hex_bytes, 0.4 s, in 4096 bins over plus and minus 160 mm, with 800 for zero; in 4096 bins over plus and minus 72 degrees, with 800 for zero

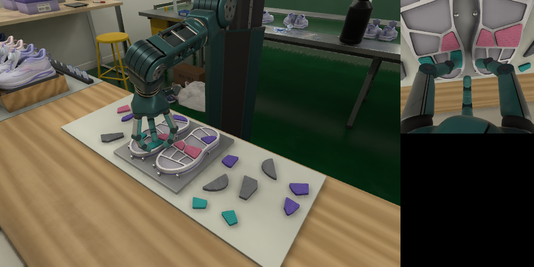R -125 411 526, 3 99 -10, 32 -11 -94, 37, tips 0 -26 153, 24 14 153, -23 13 153. Base. Camera 1300, -1 59 81, 100 1 0

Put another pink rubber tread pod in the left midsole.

76452378785780E710B1E8007E47FE8118108007DC816800800800800
